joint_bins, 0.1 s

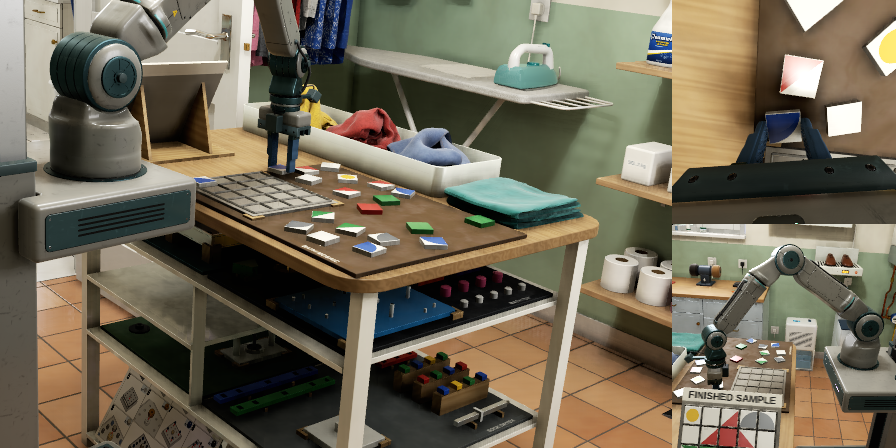R joints -2 49 14 93 -17 40 19, 607 111 32, 0 0 -100, 9 -100 0, 41. Torso joints 529. Base. Camera -800 -1265 523, 72 62 -30, 67 -74 8

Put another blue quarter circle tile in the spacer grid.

134 118 135 142 123 125 110 84 128 128 128 128
